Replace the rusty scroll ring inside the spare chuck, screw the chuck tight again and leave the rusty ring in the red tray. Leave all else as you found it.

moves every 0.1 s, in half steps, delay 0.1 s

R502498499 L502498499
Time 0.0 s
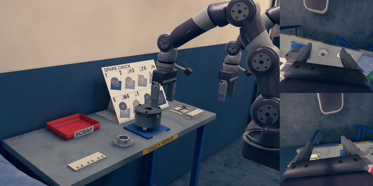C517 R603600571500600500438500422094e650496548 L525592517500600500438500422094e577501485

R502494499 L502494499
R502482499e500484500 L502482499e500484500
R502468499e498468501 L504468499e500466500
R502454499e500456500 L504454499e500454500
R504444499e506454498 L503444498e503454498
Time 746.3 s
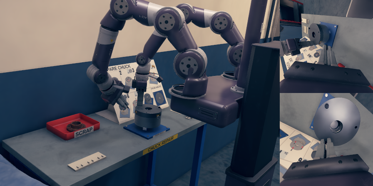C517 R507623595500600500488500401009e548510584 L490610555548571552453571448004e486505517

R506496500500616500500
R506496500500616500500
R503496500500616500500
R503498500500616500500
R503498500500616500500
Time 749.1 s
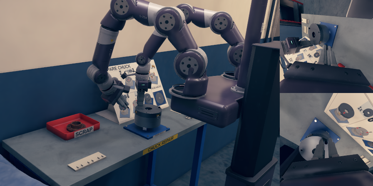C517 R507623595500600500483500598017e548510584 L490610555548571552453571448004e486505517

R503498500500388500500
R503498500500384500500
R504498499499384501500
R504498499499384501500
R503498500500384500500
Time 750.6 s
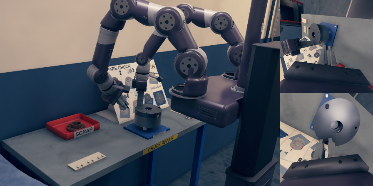C517 R507623595500600500510500400017e548510584 L490610555548571552453571448004e486505517

R503500500500384500500
R504500499501384501500
R504498499500384503500
R503498500500384500500
R501498501500384500500
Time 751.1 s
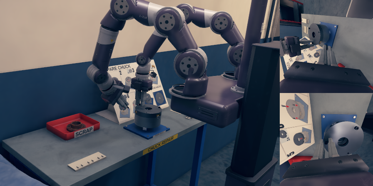C517 R507623595500600500591500458017e548510584 L490610555548571552453571448004e486505517

R503500500500384500500
R503500500500384500500
R503498500500384500500
R503496500499390501500
R503496500499416501500
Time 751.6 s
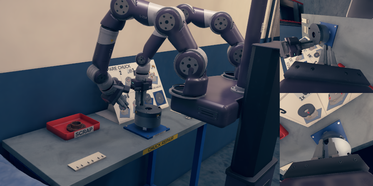C517 R507623595501600500581500558017e548510584 L490610555548571552453571448004e486505517

R503496500500446500500
R503496500501474501500
R503498500
hold
R503498500500500500483
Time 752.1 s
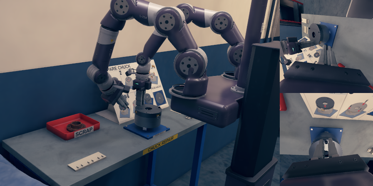C517 R507623595500600500548500588017e548510584 L490610555548571552453571448004e486505517

hold
hold
hold
R503498500500504500500
R503498500500516500500
R503498500500534500500
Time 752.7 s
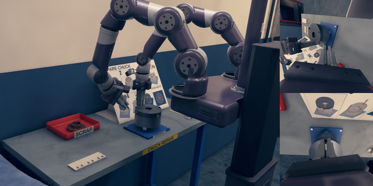C517 R507623595500600500549500587008e548510584 L490610555548571552453571448004e486505517

R501498501500568500500
R501498501500598500500
R501498501500612500500
R501498501500616500500
R501498501500616500500
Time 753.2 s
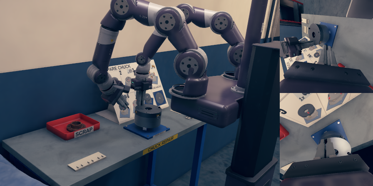C517 R507623595500600500592500539008e548510584 L490610555548571552453571448004e486505517

R504498502500616500500
R504498502500616500500
R504498502500616500500
R504498502500616500500
R504498502500614500500
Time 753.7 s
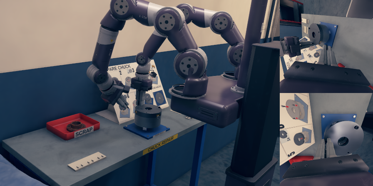C517 R507623595500600500579500439008e548510585 L490610555548571552453571448004e486505517

R504498502501614499500
R504498502501616499500
R504498502500616500500
R504498502500616500500
R503498500500616500500
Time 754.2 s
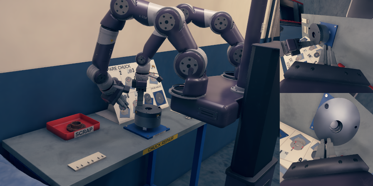C517 R507623595500600500488500401008e548510584 L490610555548571552453571448004e486505517

R503498500500616500500
R506498500500616500500
R506498500500616500500
R504496499500616500500
R504496499500616500500
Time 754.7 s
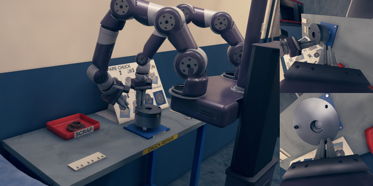C517 R507623596500600500408500461008e548510584 L490610555548571552453571448004e486505517

R503498500500616500500
R503498500500616500500
R503498500500616500500
R503498500500616500500
R503498500500616500500
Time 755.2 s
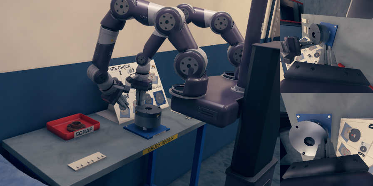C517 R507623595500600500421500561008e548510584 L490610555548571552453571448004e486505517

R503498500500610500500
R503498500500584500500
R503498500500554500500
R503498500500526500500
hold
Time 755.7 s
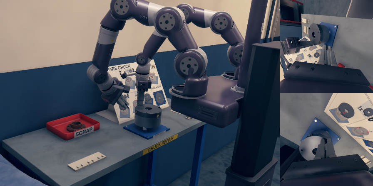C517 R507623595500600499491501600008e548510585 L490610555548571552453571448004e486505517

hold
R503498500500500500514
R503498500501500501509
hold
hold
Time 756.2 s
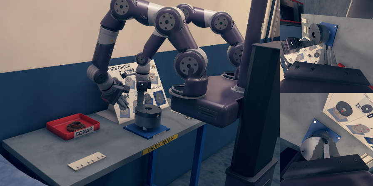C517 R507623595500600500495500600017e548510584 L490610555548571552453571448004e486505517

hold
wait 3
R503498500500484500500
R503498500500464500500
R503498500500430500500
R503498500500402500500
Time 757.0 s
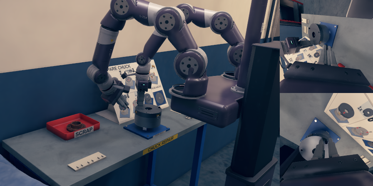C517 R507623595500600500483500599017e548510584 L490610555548571552453571448004e486505517

R503498500500388500500
R503498500500388500500
R503498500500400500500
R503498500500418500500
R503498500500452500500
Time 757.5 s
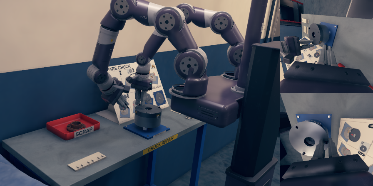C517 R507623595500600500411500546017e548510584 L490610555548571552453571448004e486505517

hold
hold
hold
hold
R503498500500484500500
R503498500500464500500
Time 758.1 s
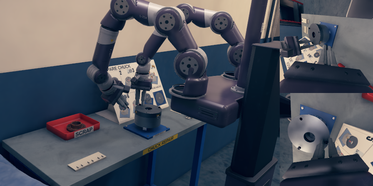C517 R507623595500600500403500526017e548510584 L490610555548571552453571448004e486505517

R503498500500430500500
R503498500500402500500
R503498500500388500500
R503498500500384500500
R503498500500384500500
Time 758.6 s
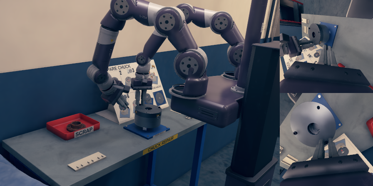C517 R507623595500600500408500461017e548510584 L490610555548571552453571448004e486505517

R503498500500384500500
R503498500500384500500
R503500500500384500500
R503500500500384500500
R503498500500384500500
